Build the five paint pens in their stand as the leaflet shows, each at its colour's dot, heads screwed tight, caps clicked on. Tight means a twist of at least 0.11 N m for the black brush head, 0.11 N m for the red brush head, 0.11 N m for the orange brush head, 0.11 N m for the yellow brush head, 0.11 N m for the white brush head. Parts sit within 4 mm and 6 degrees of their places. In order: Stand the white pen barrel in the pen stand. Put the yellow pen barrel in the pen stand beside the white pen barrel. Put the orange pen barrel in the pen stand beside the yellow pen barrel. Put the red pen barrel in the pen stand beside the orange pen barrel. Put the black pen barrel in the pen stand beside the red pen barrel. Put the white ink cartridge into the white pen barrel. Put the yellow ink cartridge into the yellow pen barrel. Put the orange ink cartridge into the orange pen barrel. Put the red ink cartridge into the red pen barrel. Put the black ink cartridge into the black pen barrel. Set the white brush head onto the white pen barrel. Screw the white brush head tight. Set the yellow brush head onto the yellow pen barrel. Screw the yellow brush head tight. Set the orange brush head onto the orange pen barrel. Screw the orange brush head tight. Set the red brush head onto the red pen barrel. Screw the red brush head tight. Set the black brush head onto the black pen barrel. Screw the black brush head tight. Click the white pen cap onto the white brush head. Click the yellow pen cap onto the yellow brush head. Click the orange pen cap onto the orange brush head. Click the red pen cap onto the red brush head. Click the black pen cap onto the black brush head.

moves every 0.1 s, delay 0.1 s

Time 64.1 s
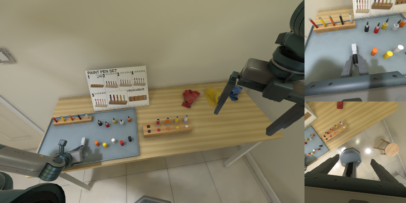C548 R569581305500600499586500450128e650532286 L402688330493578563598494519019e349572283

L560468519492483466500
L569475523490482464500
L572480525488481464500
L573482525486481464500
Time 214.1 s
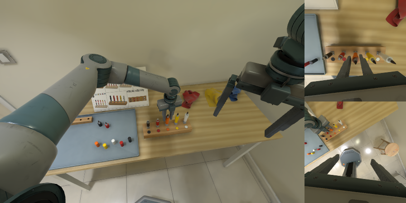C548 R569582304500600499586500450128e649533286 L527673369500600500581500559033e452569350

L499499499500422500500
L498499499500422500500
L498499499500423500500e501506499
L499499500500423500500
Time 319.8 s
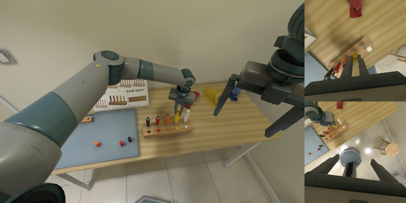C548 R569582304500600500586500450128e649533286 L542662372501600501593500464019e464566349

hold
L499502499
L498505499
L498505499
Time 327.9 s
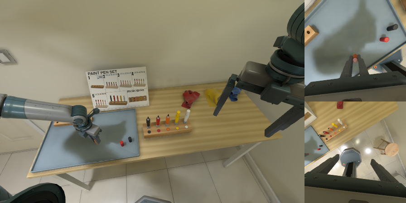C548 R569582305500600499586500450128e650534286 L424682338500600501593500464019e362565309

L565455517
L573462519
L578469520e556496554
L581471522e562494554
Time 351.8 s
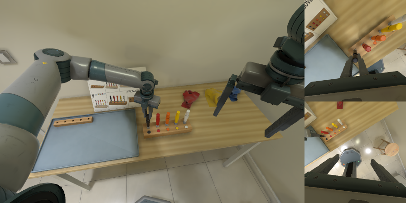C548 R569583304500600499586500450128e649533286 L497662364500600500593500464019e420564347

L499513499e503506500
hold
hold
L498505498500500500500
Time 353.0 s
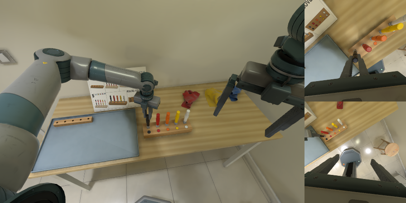C548 R569582304500600500586500450128e649533286 L497661364500600501593500464019e419563348

hold
L499502499
L499505499
L499505499
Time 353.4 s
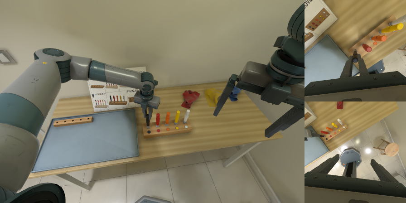C548 R569582304500600499586500450128e649533286 L497662364500600501593500464019e419563348

L499503499500500500520
hold
hold
hold
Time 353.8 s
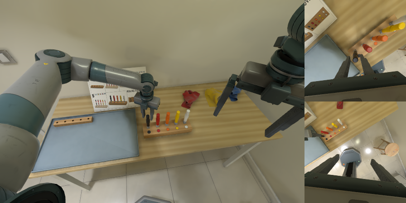C548 R569582304500600499586500450128e649533286 L497663364500600501593500464039e420564348

hold
hold
L500486498
L499472496
L490458491
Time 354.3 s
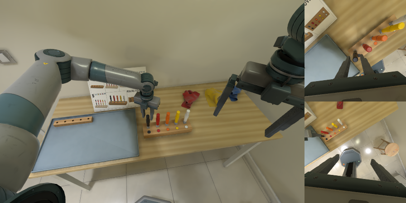C548 R569582304500600499586500450128e649533286 L497660364500600501593500464039e419562347

L477453485
L456457476e455470487
L439465469
L429477465
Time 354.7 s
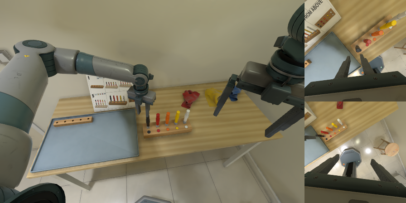C548 R569582304500600499586500450128e649533286 L486646358500600501593500464039e406553344

L428487465
L438499471
L453507480
L472508488
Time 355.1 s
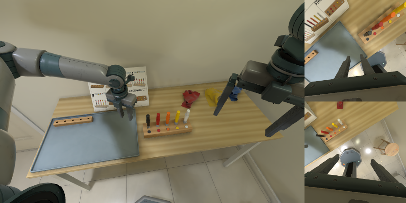C548 R569582304500600500586500450128e650533286 L467644349501600501593500464039e387551334

L486505494
L495502497
hold
hold
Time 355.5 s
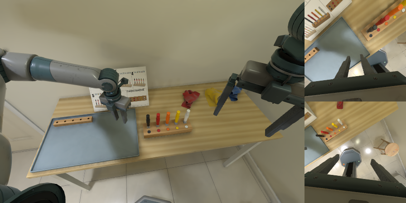C548 R569582304500600499586500450128e649533286 L463645348500600501593500464039e384552331

hold
hold
hold
hold
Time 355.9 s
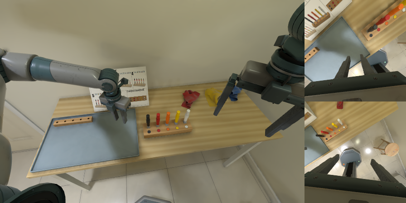C548 R569582304500600499586500450128e650533286 L463645348500600501593500464039e384552332

hold
hold
hold
hold
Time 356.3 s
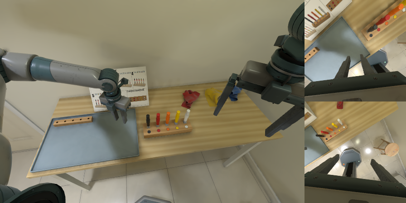C548 R569582304500600499586500450128e650533286 L463645348500600501593500464039e384552332

done
